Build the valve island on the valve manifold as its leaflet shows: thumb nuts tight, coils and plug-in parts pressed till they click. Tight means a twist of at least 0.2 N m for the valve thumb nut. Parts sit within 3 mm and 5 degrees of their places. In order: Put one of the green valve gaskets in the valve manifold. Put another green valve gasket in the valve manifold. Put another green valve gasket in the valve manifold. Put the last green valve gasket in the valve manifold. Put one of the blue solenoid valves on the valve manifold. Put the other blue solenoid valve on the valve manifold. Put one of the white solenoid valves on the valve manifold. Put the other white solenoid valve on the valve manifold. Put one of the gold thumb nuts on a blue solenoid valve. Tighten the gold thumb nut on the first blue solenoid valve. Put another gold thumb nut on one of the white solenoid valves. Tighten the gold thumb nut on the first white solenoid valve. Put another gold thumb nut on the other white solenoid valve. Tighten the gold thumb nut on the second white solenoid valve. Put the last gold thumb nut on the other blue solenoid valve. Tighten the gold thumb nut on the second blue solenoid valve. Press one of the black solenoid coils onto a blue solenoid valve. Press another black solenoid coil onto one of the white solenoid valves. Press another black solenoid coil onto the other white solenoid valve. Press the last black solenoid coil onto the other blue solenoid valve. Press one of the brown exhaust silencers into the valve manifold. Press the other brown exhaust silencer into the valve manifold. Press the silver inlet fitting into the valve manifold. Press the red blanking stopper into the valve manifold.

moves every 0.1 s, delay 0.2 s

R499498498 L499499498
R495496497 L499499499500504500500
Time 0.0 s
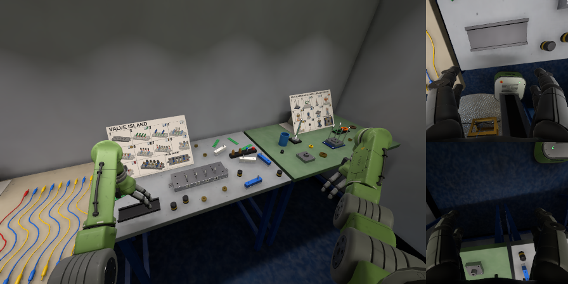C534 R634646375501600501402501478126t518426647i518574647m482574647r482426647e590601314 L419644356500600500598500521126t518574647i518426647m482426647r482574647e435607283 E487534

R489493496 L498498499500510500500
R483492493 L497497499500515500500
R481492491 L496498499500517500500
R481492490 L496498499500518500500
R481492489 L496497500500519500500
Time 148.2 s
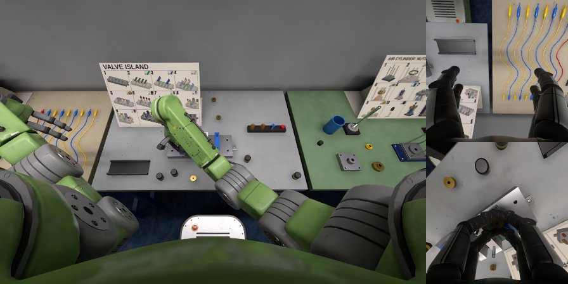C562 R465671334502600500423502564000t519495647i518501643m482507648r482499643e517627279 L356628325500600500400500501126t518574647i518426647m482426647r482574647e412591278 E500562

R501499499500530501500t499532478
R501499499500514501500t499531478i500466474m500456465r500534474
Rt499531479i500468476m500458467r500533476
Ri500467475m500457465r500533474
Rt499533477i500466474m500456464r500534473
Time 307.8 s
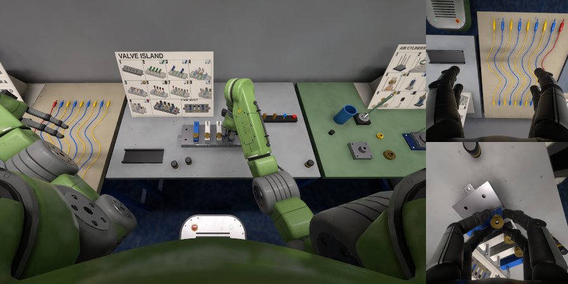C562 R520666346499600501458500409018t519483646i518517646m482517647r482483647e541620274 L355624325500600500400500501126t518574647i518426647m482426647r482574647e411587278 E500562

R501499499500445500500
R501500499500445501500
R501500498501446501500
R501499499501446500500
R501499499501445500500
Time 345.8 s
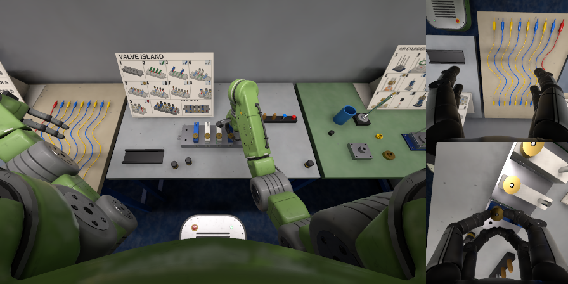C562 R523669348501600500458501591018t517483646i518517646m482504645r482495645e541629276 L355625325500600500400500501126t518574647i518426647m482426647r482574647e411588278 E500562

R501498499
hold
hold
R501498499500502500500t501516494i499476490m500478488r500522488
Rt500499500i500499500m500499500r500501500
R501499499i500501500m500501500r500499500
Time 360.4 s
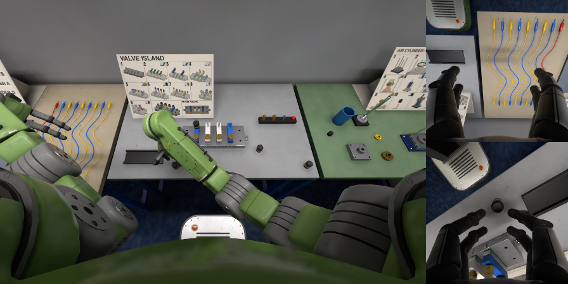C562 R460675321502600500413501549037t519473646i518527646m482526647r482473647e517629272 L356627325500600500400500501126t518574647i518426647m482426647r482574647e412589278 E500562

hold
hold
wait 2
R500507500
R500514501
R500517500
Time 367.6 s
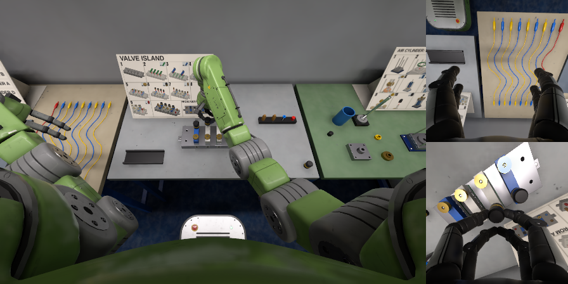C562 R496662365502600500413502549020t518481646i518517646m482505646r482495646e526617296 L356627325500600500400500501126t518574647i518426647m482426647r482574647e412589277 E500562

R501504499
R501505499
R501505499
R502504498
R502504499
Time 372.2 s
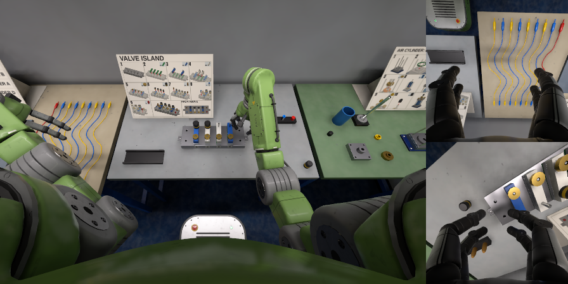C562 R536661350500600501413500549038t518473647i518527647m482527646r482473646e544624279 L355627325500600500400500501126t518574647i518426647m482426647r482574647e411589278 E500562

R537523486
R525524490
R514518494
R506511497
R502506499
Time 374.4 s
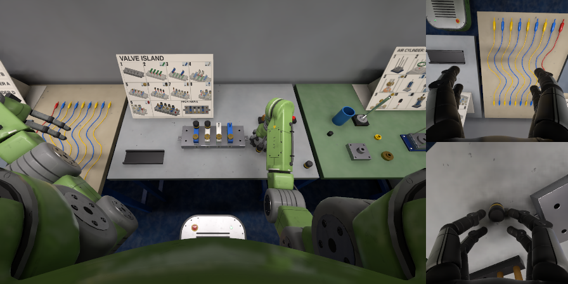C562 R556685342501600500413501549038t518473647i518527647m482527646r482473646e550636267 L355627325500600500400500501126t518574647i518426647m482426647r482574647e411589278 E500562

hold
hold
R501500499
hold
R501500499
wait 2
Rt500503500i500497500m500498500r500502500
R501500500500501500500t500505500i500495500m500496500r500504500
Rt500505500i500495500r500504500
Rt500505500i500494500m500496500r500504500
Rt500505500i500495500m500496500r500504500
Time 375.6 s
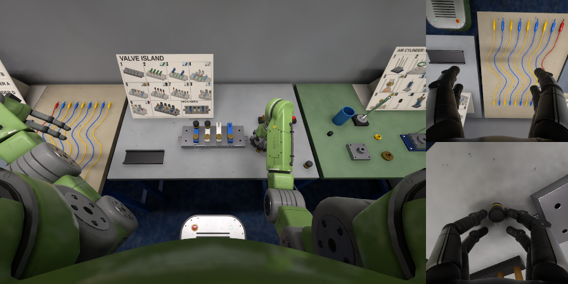C562 R556685342501600500413501550031t518477647i518523647m482524646r482476646e550636267 L355627325500600500400500501126t518574647i518426647m482426647r482574647e411589278 E500562

Rt501500500i500498500m500496500r500504500
Ri500500499m500496500r500504500
Rm500496500r500504500
Rm500496501r500504501
Rt499501500m500496500r500504500
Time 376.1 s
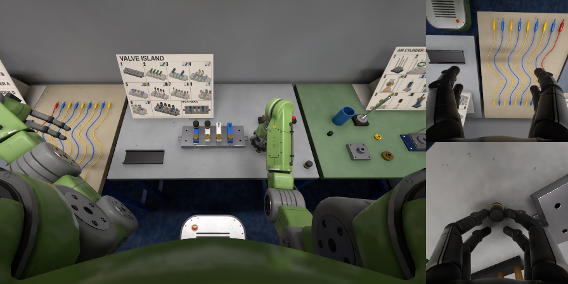C562 R556685342501600500413501550027t519479647i518521647m482518646r482482646e550636267 L355627325500600500400500501126t518574647i518426647m482426647r482574647e411589278 E500562

Rm500495500r500505500
Rm500495500r500506500
Rm500495500r500505500
Rm500495500r500505500
Rm500495500r500506500
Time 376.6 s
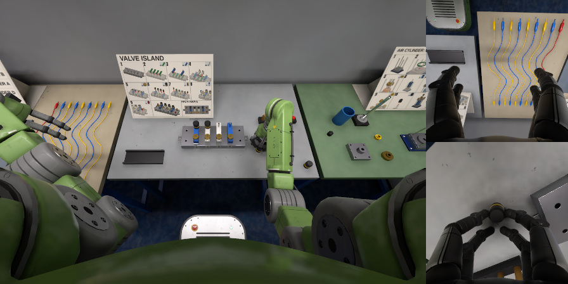C562 R556685342501600500413501550027t518479647i518521646m482512647r482488647e550636267 L355627325500600500400500501126t518574647i518426647m482426647r482574647e411589278 E500562

Rm500495500r500505500
Rt500504499i500496499m500496498r500504498
Rt500511496i500486495m500488493r500512493
Rt500516494i500478491m500480488r500520488
Rt500517493i500476490m500478487r500522487
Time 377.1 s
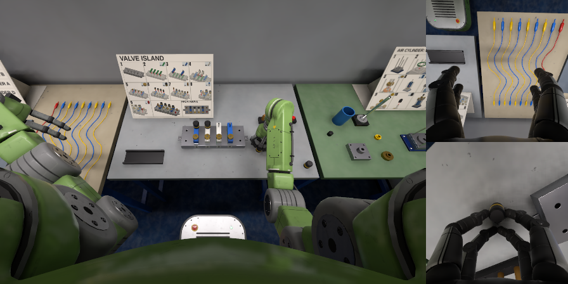C562 R556685342501600500413501550025t518480647i518521646m482507646r482494647e550636267 L355627325500600500400500501126t518574647i518426647m482426647r482574647e411589278 E500562

hold
hold
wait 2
R500492499
R499484499
R496474501
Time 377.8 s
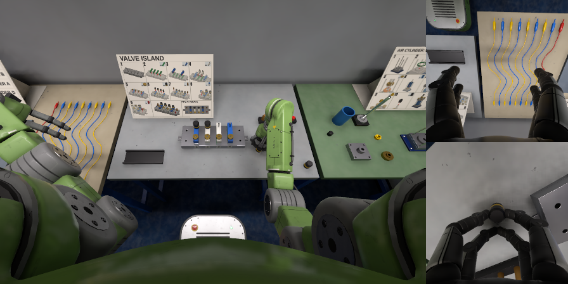C562 R556685342501600500413501550021t518482646i518519645m482505645r482495645e550636267 L355627325500600500400500501126t518574647i518426647m482426647r482574647e411589278 E500562

R491466504
R482463508
R473466512500500500500
R463472516
R456478519
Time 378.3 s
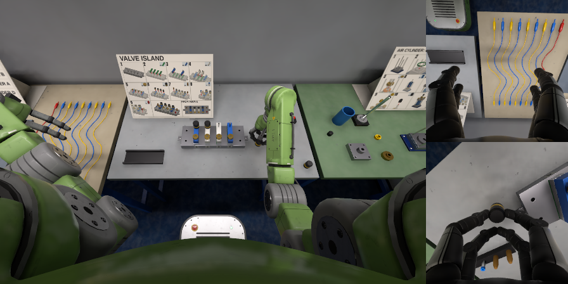C562 R551671345501600501413501550021t518482646i518519645m482505645r482495645e549630271 L355627325500600500400500501126t518574647i518426647m482426647r482574647e411589278 E500562

R451482522
R449486523500499501500
R450491522
R454495520
R464498516
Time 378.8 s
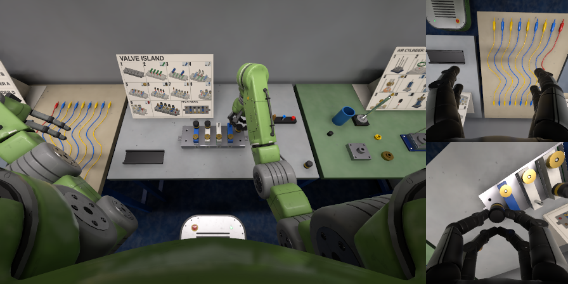C562 R527659356502600500413502549021t518482646i518519645m482505645r482495645e541622285 L355627325500600500400500501126t518574647i518426647m482426647r482574647e412589278 E500562

R474500512
R486503507
R495504502
R500504500
R501502499
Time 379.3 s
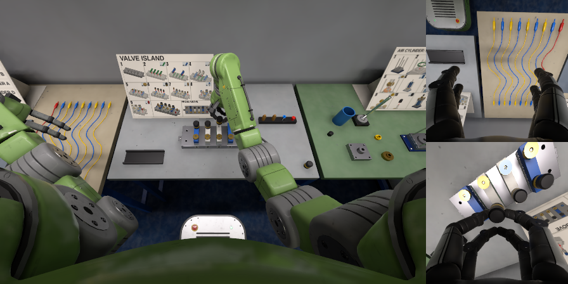C562 R509659364502600500413502549021t518482646i518519645m482505645r482495645e532619295 L356627325500600500400500501126t518574647i518426647m482426647r482574647e412589277 E500562

R501500499
R501500499
hold
hold
hold
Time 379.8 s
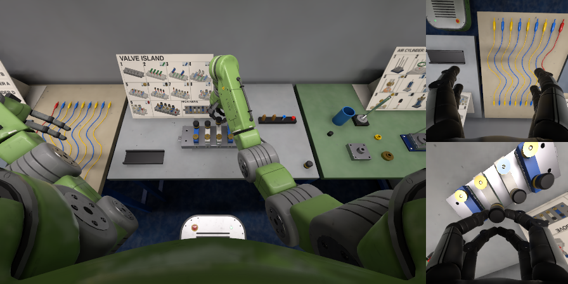C562 R508661365501600500413501549021t518482646i518519645m482505645r482495645e532620295 L355627325500600500400500501126t518574647i518426647m482426647r482574647e412589277 E500562

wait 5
R502500499
R503500499
R503500499
R502501499
R501503499
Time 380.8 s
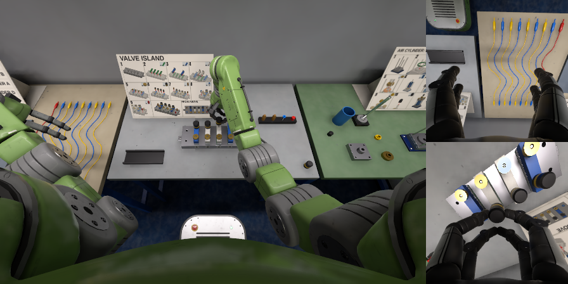C562 R509661365501600500413501549021t518482646i518519645m482505645r482495645e532620294 L356627325500600500400500501126t518574647i518426647m482426647r482574647e412589277 E500562

R501504499
R501504499
R501504499
R501504499
R501503499
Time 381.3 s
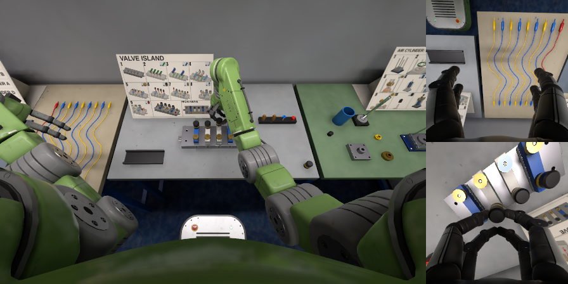C562 R509663365501600500413501549021t518482646i518519645m482505645r482495645e532621294 L356627325500600500400500501126t518574647i518426647m482426647r482574647e412589277 E500562

R502504499
R501504499
R501504498
R501504499
R501504499
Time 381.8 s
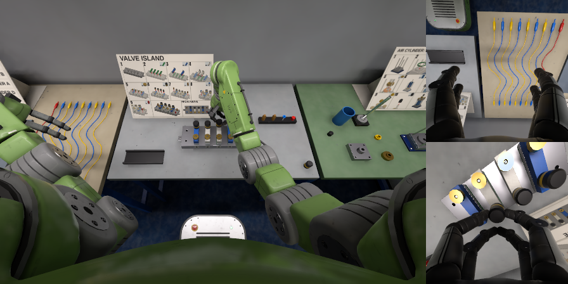C562 R509666365501600500413501549021t518482646i518519645m482505645r482495645e533622294 L356627325500600500400500501126t518574647i518426647m482426647r482574647e412589277 E500562

R501504498
R501504498
R501504499
R501504499
R501505499
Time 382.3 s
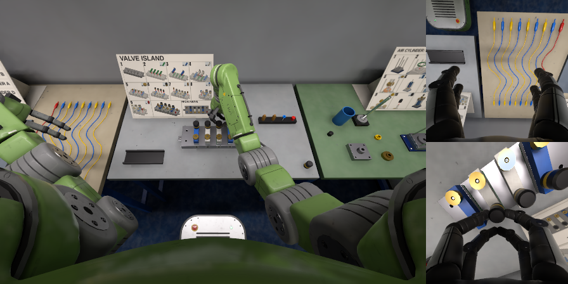C562 R509669365501600500413501549021t518482646i518519645m482505645r482495645e533623293 L356627325500600500400500501126t518574647i518426647m482426647r482574647e412589277 E500562

R501505499
R501499499
hold
hold
hold
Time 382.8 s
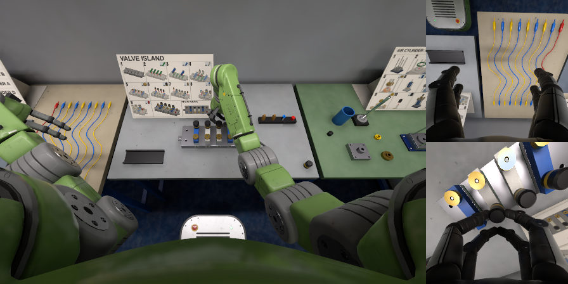C562 R509669365501600500413501549021t518482646i518519645m482505645r482495645e533623294 L355627325500600500400500501126t518574647i518426647m482426647r482574647e412589278 E500562

hold
hold
R501499499
R501497499
hold
hold
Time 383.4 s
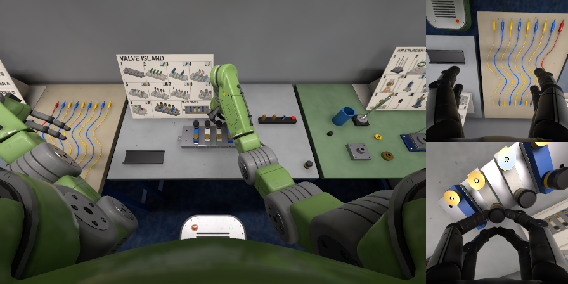C562 R509669365501600500413501549021t518482646i518519645m482505645r482495645e533624294 L355627325500600500400500501126t518574647i518426647m482426647r482574647e412589278 E500562

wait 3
Rt500508497i500488496m500489495r500511495
Rt500501500i500499500m500499500r500501500
Rt500499500i500501500m500501500r500499500
R501498499t500499500i500501500m500501500r500499500
R501493499t500499499i500502499m500502499r500498499
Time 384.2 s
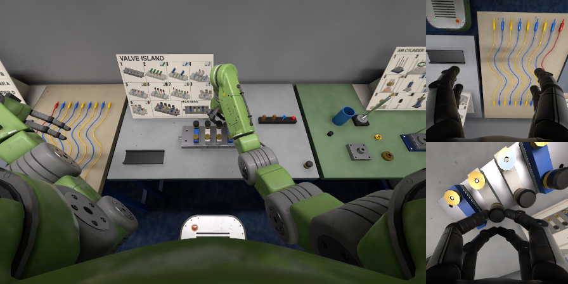C562 R509669365501600501413501549023t518481646i518519646m482506646r482494646e533624293 L355627325500600500400500501126t518574647i518426647m482426647r482574647e412589277 E500562

R502486498499500500500t500498499i500502499m500502499r500498499
R504481497t500491499i500509500m500513500r500487500
R507479496t500491500m500517501r500482501
R515485493500499500500t500496501i500505501m500515501
R525493489500498500500t500501501i500501501r500491501
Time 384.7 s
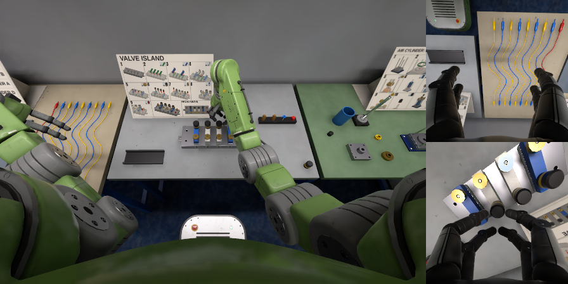C562 R509663365501600500413501549032t518476646i518524645m482511645r482489645e533621294 L356627325500600500400500501126t518574647i518426647m482426647r482574647e412589277 E500562

R538499483500497500500i500498501m500504501
R550500478499496500500
R556501476499496500500i500498500
R557501475499496500500
R558502475499496499500
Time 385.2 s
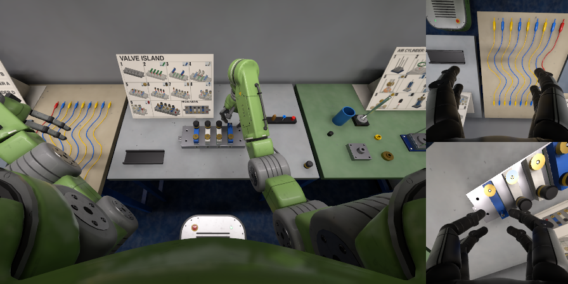C562 R526659358501600501411501545039t518473647i518528647m482527647r482474647e541623286 L356627325500600500400500501126t518574647i518426647m482426647r482574647e412589277 E500562

R558503475499496499500
R558504475500495499500
R558505475500495499500
R558505474499496499500
R559505474499496499500
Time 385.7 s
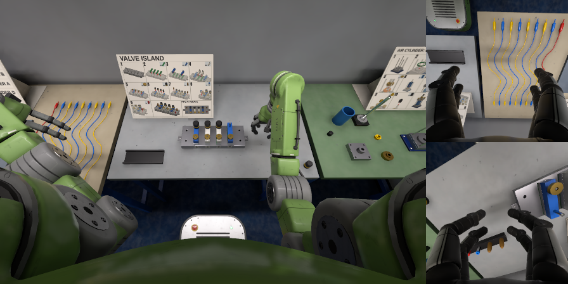C562 R556661345500600501407500538038t518473647i518527647m482527647r482474647e551624272 L355627325500600500400500501126t518574647i518426647m482426647r482574647e411589278 E500562

R559507475499496499500
R558510475499496499500
R556513476500496499500
R552516478500496499500
R542518482500497499500
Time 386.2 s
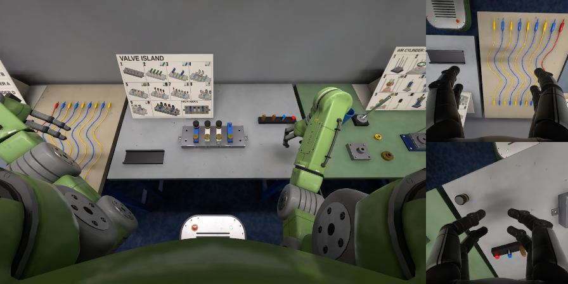C562 R587664331500600500405500530038t518473647i518527647m482527647r482474647e558625265 L355627325500600500400500501126t518574647i518426647m482426647r482574647e411589278 E500562

R531519487500498499500
R518515492
R508510496
R502506498
R501503499
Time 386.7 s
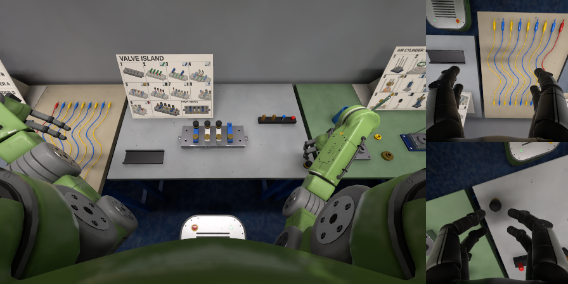C562 R607673323500600500403500526038t518473647i518527647m482527647r482474647e562628263 L355626325500600500400500501126t518574647i518426647m482426647r482574647e411589278 E500562

R501501499
Re499478498
R501500499e499478498
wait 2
R500507499
R499515499
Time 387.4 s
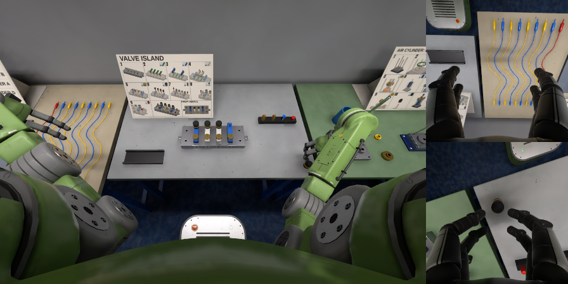C562 R607675323501600500403501526038t518473647i518527647m482527647r482474647e562629263 L355627325500600500400500501126t518574647i518426647m482426647r482574647e411589278 E500562

R499518499
R500518500
R500515499
R500509499
hold
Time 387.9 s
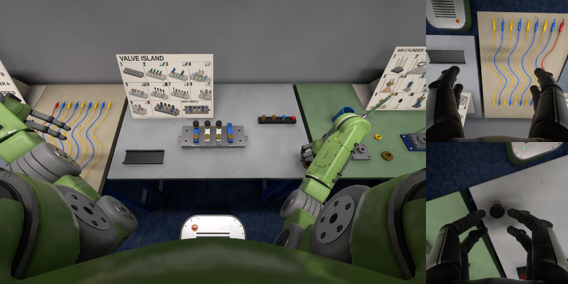C562 R607682323501600500403501526038t518473647i518527647m482527647r482474647e562632262 L355627325500600500400500501126t518574647i518426647m482426647r482574647e411589278 E500562

hold
hold
R500500499t500505500i500495500m500495500r500505500
hold
R500500498t500505500i500495500m500494500r500505500
Rt500505500i500495500m500494500r500505500
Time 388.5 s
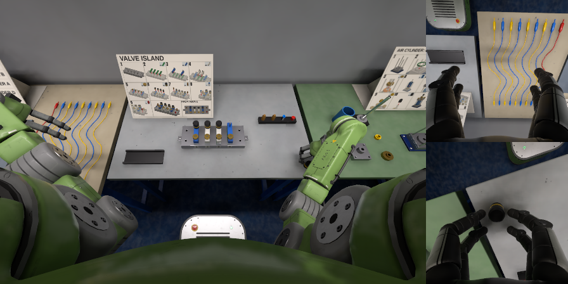C562 R607685323501600501403501526036t518474647i518526647m482526647r482475647e562633262 L355627325500600500400500501126t518574647i518426647m482426647r482574647e411589278 E500562

Rt500505500i500495500m500494500r500505500
Rt501500500i500498500m500494500r500505500
Ri500499500m500494500r500505500
Rm500494500r500505500
R501500500m500494500r500506500
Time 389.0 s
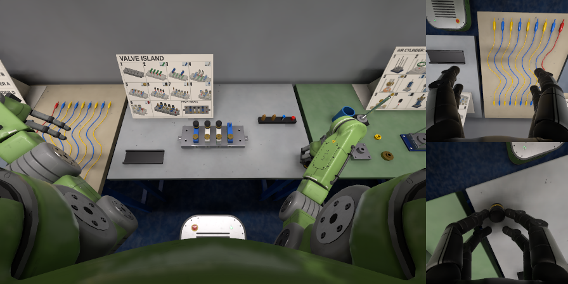C562 R607685323501600501403501526025t518480647i518521647m482517647r482483647e561633262 L355627325500600500400500501126t518574647i518426647m482426647r482574647e411589278 E500562

Rm500494500r500506500
Rm500494500r500506500
Rm500494500r500506500
Rt499502499i500496499m500498499r500502499
Rt499508497i500488496m500491495r500509495
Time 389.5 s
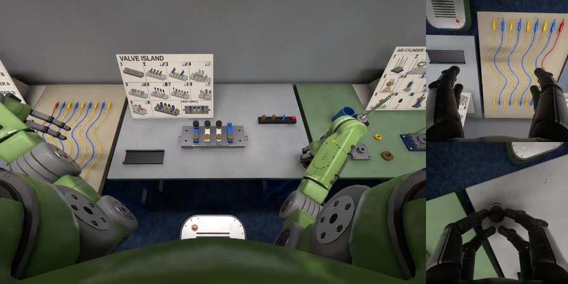C562 R607685323501600500403501526026t519479647i518521647m482508647r482491647e562633262 L355627325500600500400500501126t518574647i518426647m482426647r482574647e411589278 E500562

Rt500511497i500484494m500487493r500513493
Rt500508498i500488496m500490495r500510495
Rt500508498i500488496m500490495
Ri500487496m500489495r500510495
Rt500509497r500511495
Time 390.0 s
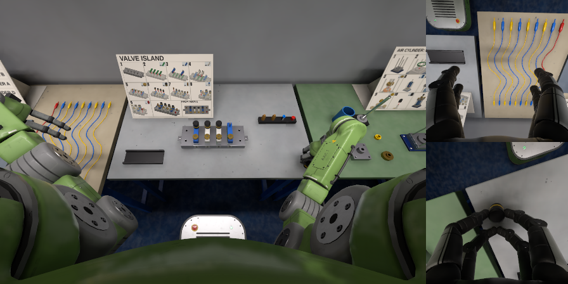C562 R607685323501600500403501526023t519480646i518519647m482505646r482494646e561633262 L355627325500600500400500501126t518574647i518426647m482426647r482574647e411589278 E500562

Ri500486495m500489494
R500498499t500510496m500488494r500512494
R500492499i500485495m500487494
R499484500r500513494
R492474503500501500500
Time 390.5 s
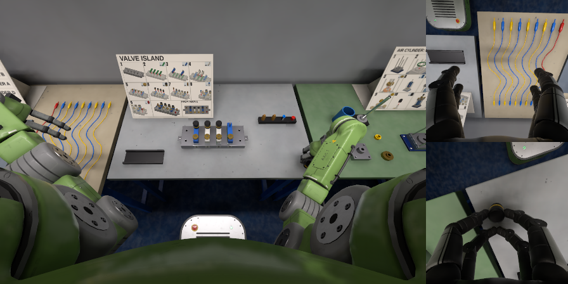C562 R607685323501600500403501526022t518480646i518519647m482505646r482494646e561633262 L355627325500600500400500501126t518574647i518426647m482426647r482574647e411589278 E500562

R484468507500502500500
R474468512500505501500t500511496i499483494m500486493r500514493
R465471517500507501500t500513495i499481492m500484491r500516491
R454474522500508501500t500514495i499479491m500481490r500518490
R446478525499509501500t500516494i499476490m500479488r500520489
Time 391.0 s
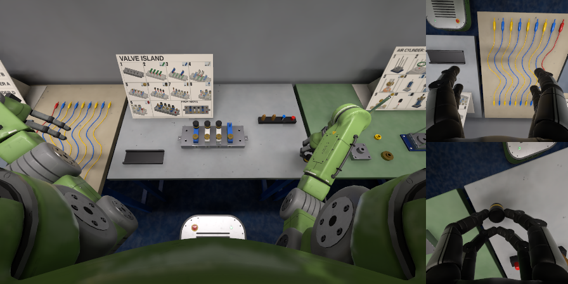C562 R600671326501600501404501530022t518481646i518519647m482505646r482494646e560629263 L355626325500600500400500501126t518574647i518426647m482426647r482574647e411589278 E500562

R443483527499510501500t500517493i499476489m500478487r500521488
R442488527500510501500i499476489
R440491527500510501500i499476489
R440492528501511501500
R440493528501511501500
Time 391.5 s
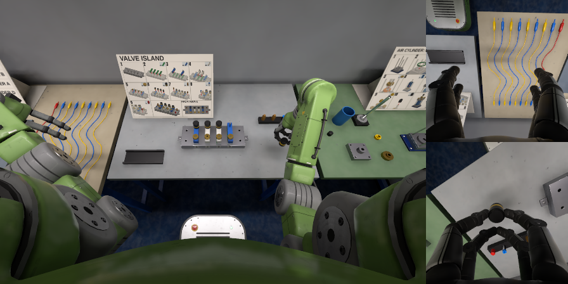C562 R571661340502600500411502545021t519481646i518518646m482504645r482494645e555624270 L355627325500600500400500501126t518574647i518426647m482426647r482574647e411589278 E500562

R439495528500511501500
R441496527500510501500
R445497525501509501500
R455499520501508501500i499476489
R466501515501506501500i499476489
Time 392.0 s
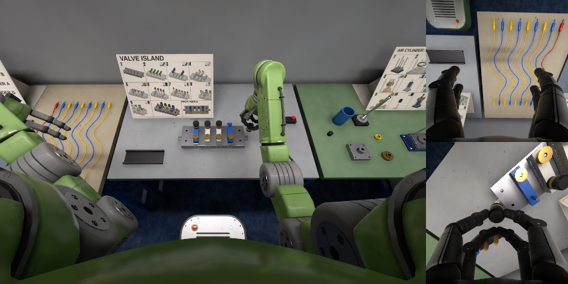C562 R538658356502600499422502562021t519481646i518518646m482504645r482494645e545621284 L355627325500600500400500501126t518574647i518426647m482426647r482574647e411589278 E500562

R481503508501504501500i499476489
R494504503i499476489
R499503500t500514495i498480492m500482490r500518491
R501502500t500509497i498487496m500489495r500511495
Rt500507498i498490497m500491496r500509496
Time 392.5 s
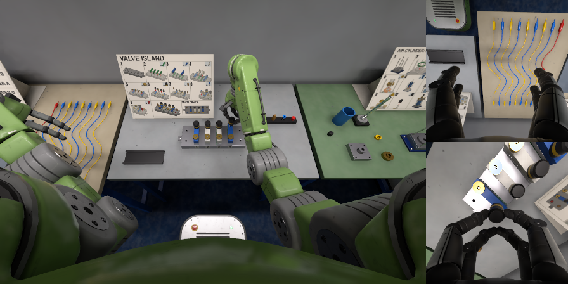C562 R523659363502600499428502570021t519481646i518518646m482504645r482494645e539622292 L356627325500600500400500501126t518574647i518426647m482426647r482574647e412589277 E500562

R501500499i498489497
Ri498489496
Ri498489496
R501499499i498489496
Rt500508497i498489496
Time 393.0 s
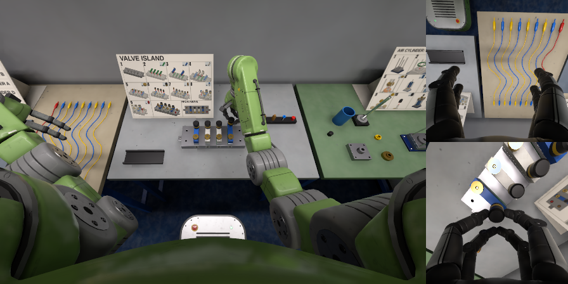C562 R523660363501600500428501570022t519480646i518518647m482505646r482494646e538623292 L355627325500600500400500501126t518574647i518426647m482426647r482574647e412589277 E500562

Ri498489496
Ri498489496
Ri498489496
Ri498489496
Ri498489496
Ri498489496
Ri498489496
Ri498489496
Ri498489496
Ri498489496
Ri498489496
R501499499i498489496
R501499500i497489496
R501500502i497489496
R501501501i497489496
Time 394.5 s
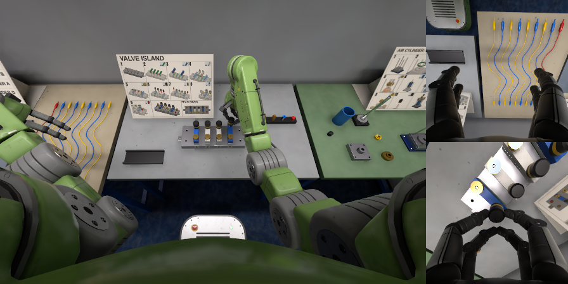C562 R522660364501600500428501570022t519480646i518518647m482505646r482494646e538623293 L355627325500600500400500501126t518574647i518426647m482426647r482574647e412589277 E500562

R501502499i497489496
R501503499i497489496
R501504499501500500500i497489496
R501504499i497489496
R501504499i497489496
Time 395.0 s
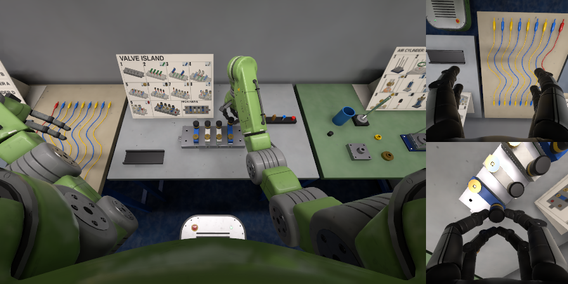C562 R522662364502600500428501570022t519480646i518518647m482505646r482494646e538623293 L355627325500600500400500501126t518574647i518426647m482426647r482574647e412589277 E500562

R501504499i497489496
R501504499i497489496
R501504499i497489496
R501504499i497489496
R501504499i497489496
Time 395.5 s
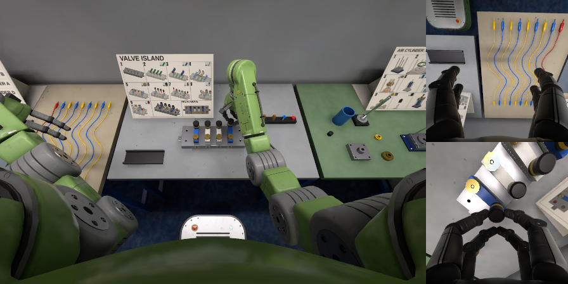C562 R522665365502600500428501570022t519480646i518518647m482505646r482494646e538625293 L355627325500600500400500501126t518574647i518426647m482426647r482574647e412589277 E500562

R501505499i497489496
R501504499i497489496
R501504499i497489496
R501504499i497490496
R501504499i497490496
